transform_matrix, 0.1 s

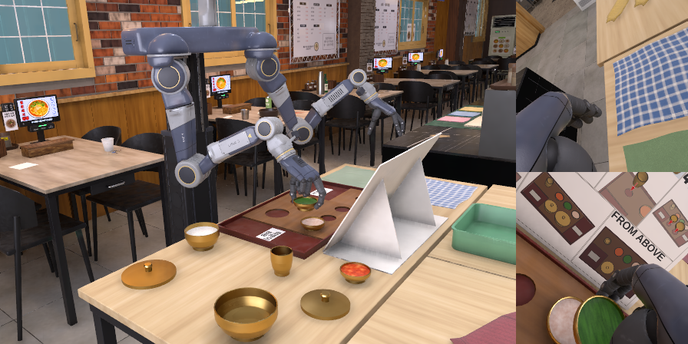R 467 -63 96, 0 0 -100, 100 9 0, 61, tips 15 8 124, 24 83 125, 7 85 125, -10 43 56, -22 42 51. L 408 551 183, 0 0 -100, -94 -35 0, 96, tips 15 12 123, 21 -106 124, 4 -106 125, -13 -107 122, -28 -104 102. Base. Camera 1167 -1057 547, -64 72 -28, 75 66 -4
right matrix: -0.088 0.996 -0.002 0.467 0.996 0.088 -0.001 -0.063 -0.001 -0.002 -1.000 0.096; gripper: 0.061; thumb: 0.015 0.008 0.124; index: 0.024 0.083 0.125; middle: 0.007 0.085 0.125; ring: -0.010 0.043 0.056; little: -0.022 0.042 0.051
left matrix: 0.352 -0.936 0.003 0.408 -0.936 -0.352 -0.001 0.551 0.002 -0.002 -1.000 0.183; gripper: 0.096; thumb: 0.015 0.012 0.123; index: 0.021 -0.106 0.124; middle: 0.004 -0.106 0.125; ring: -0.013 -0.107 0.122; little: -0.028 -0.104 0.102
base: 0.000 0.000 0.000

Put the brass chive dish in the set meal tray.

right matrix: -0.132 0.991 0.000 0.470 0.991 0.132 0.002 -0.019 0.002 0.000 -1.000 0.093; gripper: 0.046; thumb: 0.016 0.031 0.122; index: 0.023 0.071 0.124; middle: 0.006 0.074 0.123; little: -0.021 0.041 0.051
